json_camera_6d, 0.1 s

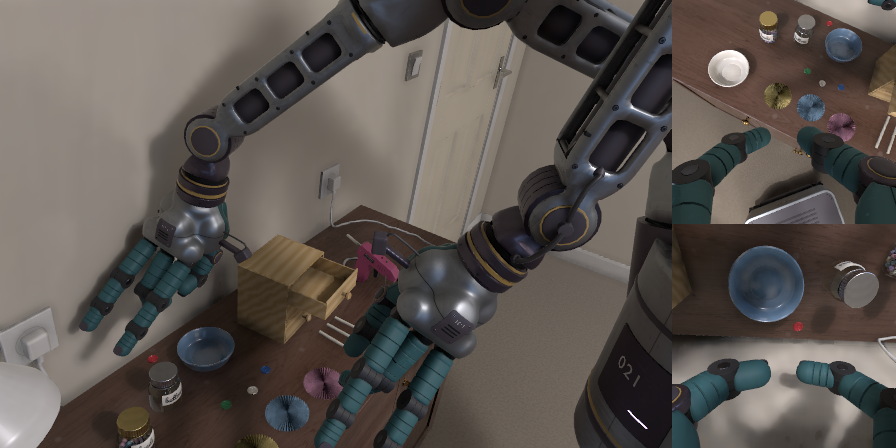R -307 141 1013, -33 82 47, -42 31 -85, 27, tips 0 -29 208, 37 164 207, 0 26 211, -37 164 206. L 30 193 768, -63 61 49, 13 -53 84, 32, tips 0 31 232, 37 -162 209, 0 -29 235, -37 -162 209. Camera 799, 10 -86 -51
{"right": {"position": [-0.307, 0.141, 1.013], "rotation": [0.843, 0.481, -0.241, -0.422, 0.315, -0.850], "gripper": 0.027, "thumb": [0.000, -0.029, 0.208], "index": [0.037, 0.164, 0.207], "middle": [0.000, 0.026, 0.211], "ring": [-0.037, 0.164, 0.206]}, "left": {"position": [0.030, 0.193, 0.768], "rotation": [-0.768, -0.589, -0.251, 0.134, -0.531, 0.837], "gripper": 0.032, "thumb": [0.000, 0.031, 0.232], "index": [0.037, -0.162, 0.209], "middle": [0.000, -0.029, 0.235], "ring": [-0.037, -0.162, 0.209]}}

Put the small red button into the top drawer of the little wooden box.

{"right": {"position": [-0.321, 0.165, 1.014], "rotation": [0.851, 0.470, -0.235, -0.418, 0.334, -0.845], "gripper": 0.026, "thumb": [0.000, -0.028, 0.208], "index": [0.037, 0.164, 0.207], "middle": [0.000, 0.027, 0.211], "ring": [-0.037, 0.164, 0.206]}, "left": {"position": [0.030, 0.193, 0.768], "rotation": [-0.769, -0.588, -0.251, 0.134, -0.531, 0.837], "gripper": 0.031, "thumb": [0.000, 0.031, 0.232], "index": [0.037, -0.165, 0.206], "middle": [0.000, -0.028, 0.235], "ring": [-0.037, -0.165, 0.206]}}
